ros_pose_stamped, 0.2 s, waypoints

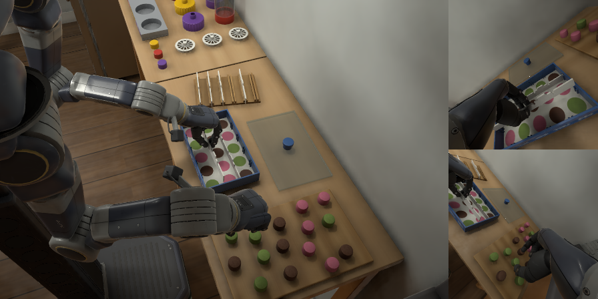R 378 -260 163, 0 0 -100, 92 39 0, 18, tips 15 24 124, 15 70 125, 6 43 74, -10 40 66, -21 39 60. L 390 45 61, 9 -2 -100, -99 -10 -9, 1, tips 15 -38 124, 24 -53 126, 6 -54 125, -9 -40 64, -21 -39 58. Base. Camera 249 -578 852, 18 59 -79, 96 -29 0
right_pose: {position: {x: 0.3776, y: -0.2602, z: 0.1632}, orientation: {x: -0.553, y: -0.833, z: 0.000, w: 0.001}}
right_gripper: {position: 0.0181}
right_thumb: {thumb_x: 0.0150, thumb_y: 0.0237, thumb_z: 0.1244}
right_index: {index_x: 0.0149, index_y: 0.0702, index_z: 0.1252}
right_middle: {middle_x: 0.0063, middle_y: 0.0433, middle_z: 0.0741}
right_ring: {ring_x: -0.0102, ring_y: 0.0401, ring_z: 0.0664}
right_little: {little_x: -0.0214, little_y: 0.0394, little_z: 0.0596}
left_pose: {position: {x: 0.3904, y: 0.0452, z: 0.0609}, orientation: {x: -0.741, y: 0.670, z: -0.038, w: 0.023}}
left_gripper: {position: 0.0009}
left_thumb: {thumb_x: 0.0149, thumb_y: -0.0377, thumb_z: 0.1242}
left_index: {index_x: 0.0242, index_y: -0.0531, index_z: 0.1257}
left_middle: {middle_x: 0.0061, middle_y: -0.0540, middle_z: 0.1251}
left_ring: {ring_x: -0.0095, ring_y: -0.0403, ring_z: 0.0639}
left_little: {little_x: -0.0213, little_y: -0.0393, little_z: 0.0576}
base: {forward: 0.0000, left: 0.0000, turn_left: 0.000}

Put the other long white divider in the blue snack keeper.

right_pose: {position: {x: 0.3777, y: -0.2602, z: 0.1631}, orientation: {x: -0.553, y: -0.833, z: 0.000, w: 0.001}}
right_gripper: {position: 0.0179}
right_thumb: {thumb_x: 0.0152, thumb_y: 0.0240, thumb_z: 0.1245}
right_index: {index_x: 0.0146, index_y: 0.0704, index_z: 0.1252}
right_middle: {middle_x: 0.0061, middle_y: 0.0433, middle_z: 0.0736}
right_ring: {ring_x: -0.0103, ring_y: 0.0402, ring_z: 0.0655}
right_little: {little_x: -0.0212, little_y: 0.0394, little_z: 0.0598}
left_pose: {position: {x: 0.3905, y: 0.0458, z: 0.0589}, orientation: {x: -0.741, y: 0.670, z: -0.030, w: 0.030}}
left_gripper: {position: 0.0000}
left_thumb: {thumb_x: 0.0157, thumb_y: -0.0402, thumb_z: 0.1234}
left_index: {index_x: 0.0240, index_y: -0.0520, index_z: 0.1254}
left_middle: {middle_x: 0.0058, middle_y: -0.0526, middle_z: 0.1240}
left_ring: {ring_x: -0.0095, ring_y: -0.0404, ring_z: 0.0638}
left_little: {little_x: -0.0215, little_y: -0.0392, little_z: 0.0571}
base: {forward: 0.0001, left: 0.0000, turn_left: 0.000}
